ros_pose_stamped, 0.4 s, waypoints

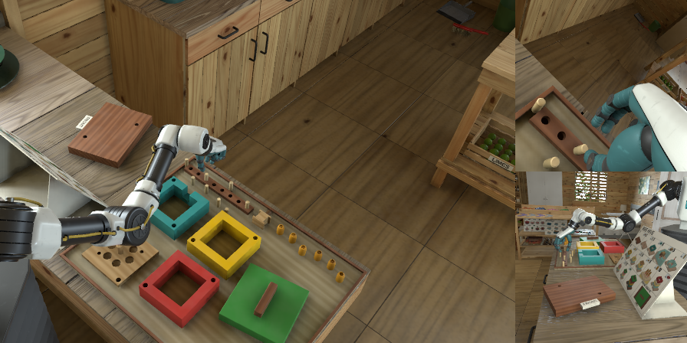R 579 -525 90, 0 0 -100, 91 -42 0, 28, tips 15 25 124, 24 68 125, 6 69 125, -10 40 66, -21 39 60. Base. Camera -584 -582 1288, 69 -6 -72, 1 -100 10
pose: {position: {x: 0.5786, y: -0.5254, z: 0.0897}, orientation: {x: -0.844, y: -0.537, z: 0.001, w: 0.001}}
gripper: {position: 0.0283}
thumb: {thumb_x: 0.0152, thumb_y: 0.0251, thumb_z: 0.1240}
index: {index_x: 0.0236, index_y: 0.0681, index_z: 0.1252}
middle: {middle_x: 0.0062, middle_y: 0.0686, middle_z: 0.1250}
ring: {ring_x: -0.0100, ring_y: 0.0401, ring_z: 0.0662}
little: {little_x: -0.0209, little_y: 0.0392, little_z: 0.0596}
base: {forward: 0.0000, left: 0.0000, turn_left: 0.000}

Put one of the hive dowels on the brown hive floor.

pose: {position: {x: 0.5749, y: -0.5277, z: 0.0462}, orientation: {x: -0.846, y: -0.533, z: 0.000, w: -0.002}}
gripper: {position: 0.0284}
thumb: {thumb_x: 0.0152, thumb_y: 0.0259, thumb_z: 0.1239}
index: {index_x: 0.0237, index_y: 0.0675, index_z: 0.1248}
middle: {middle_x: 0.0062, middle_y: 0.0687, middle_z: 0.1250}
ring: {ring_x: -0.0101, ring_y: 0.0403, ring_z: 0.0653}
little: {little_x: -0.0213, little_y: 0.0391, little_z: 0.0590}
base: {forward: 0.0000, left: 0.0001, turn_left: 0.001}
